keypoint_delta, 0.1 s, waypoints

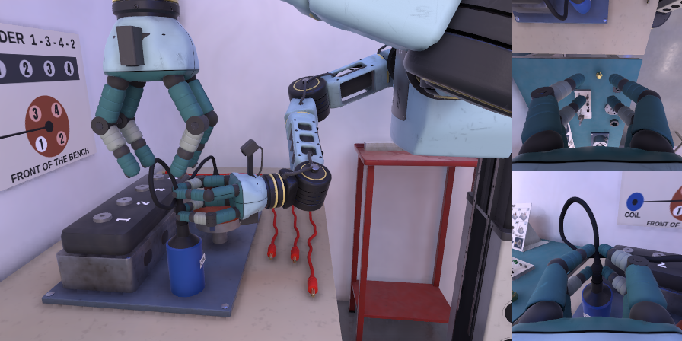R -120 200 523, -95 -1 -30, -30 0 95, 3, tips 18 -9 132, 19 10 132, -19 13 130, -19 -12 130. L -99 86 352, 0 100 0, 99 0 -13, 32, tips 19 24 131, 19 -24 131, -19 -24 131, -19 24 131. Base. Camera 366, -1 28 96, 100 2 0

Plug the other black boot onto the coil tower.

R500495500499502504501502496t500529481i500460470m500465476r500534477 L498500500504500499496500501t500500500i500500500m500500500r500500500 B500501500
